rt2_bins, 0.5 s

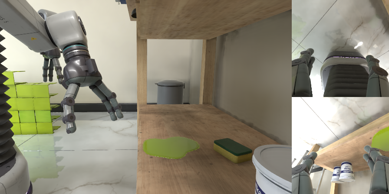R 341 -361 153, 2 -44 -90, 98 21 -8, 119, tips 0 -69 146, 12 67 147, -12 67 147. L 404 78 216, -2 0 -100, 0 -100 0, 126, tips 0 75 145, 12 -74 147, -12 -74 147. Camera 138 -709 278, 72 67 -18, 69 -73 0

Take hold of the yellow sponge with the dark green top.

0 130 128 98 128 127 128 14 128 128 128 128 128 128 128 128 128 129 128 98 129 126 128 0 128 128 128 128 128 128 128 128 128
